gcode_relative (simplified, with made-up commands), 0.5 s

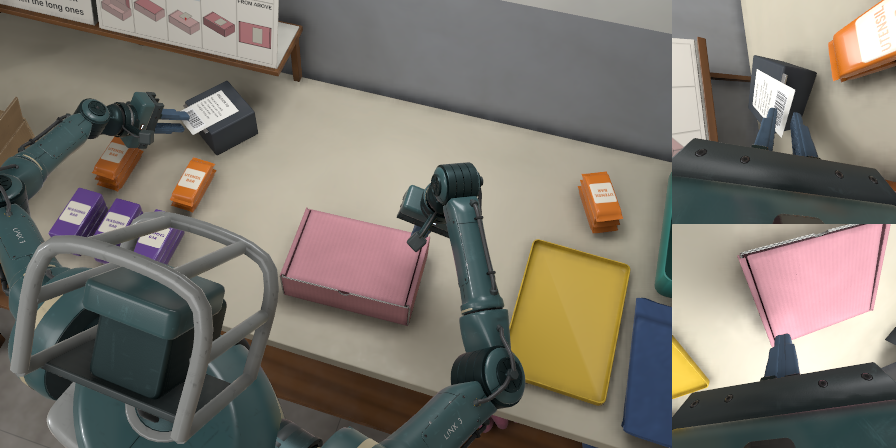R 566 -43 151, 2 28 -96, -27 93 26, 0. L 583 545 86, 75 -30 -58, -54 21 -81, 21. Base. Camera -124 -363 1305, 45 33 -83, 55 -83 -3

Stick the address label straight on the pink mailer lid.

T2 G91 G1 X10.6 Y-4.6 Z-3.8 A0.0 B0.0 C0.0 S0.0
M100 (base) -0.2 0.1 0.1
